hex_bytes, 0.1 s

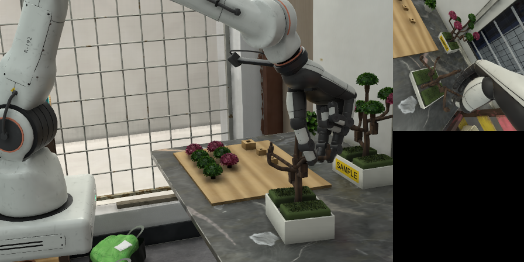R 225 360 1062, 4 98 -21, 78 10 62, 19, tips 21 46 176, 34 86 178, 9 86 177, -14 57 83, -31 58 74. Base. Camera 544, -1 27 96, 100 6 0

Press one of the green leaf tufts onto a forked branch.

8007FC7FA800800800DC08008008008008008008008008008008008008017FC813800800800
